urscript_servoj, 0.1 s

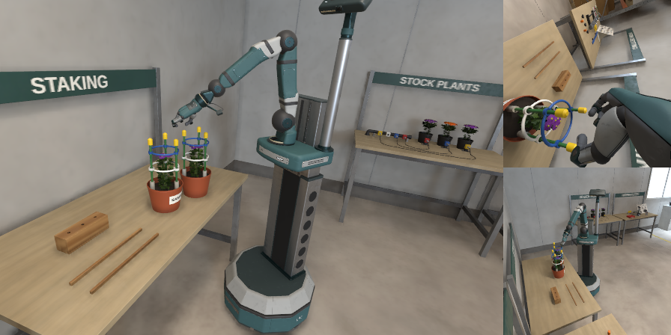R joints 24 0 132 -1 -50, 491 -212 1141, 13 -56 -82, 97 23 0, 24, tips 16 19 107, 16 74 108, 6 43 74. Torso joints 708. Base. Camera 988 930 1461, -59 -72 -38, -79 60 9
servoj([0.4240, -0.0002, 2.3037, -0.0168, -0.8646])
rq_move(191)
set_thumb([0.016, 0.019, 0.107])
set_index([0.016, 0.074, 0.108])
set_middle([0.006, 0.043, 0.074])
set_torso([0.708])
set_base([0.000, 0.000, 0.0000])

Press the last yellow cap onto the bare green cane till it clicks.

halt
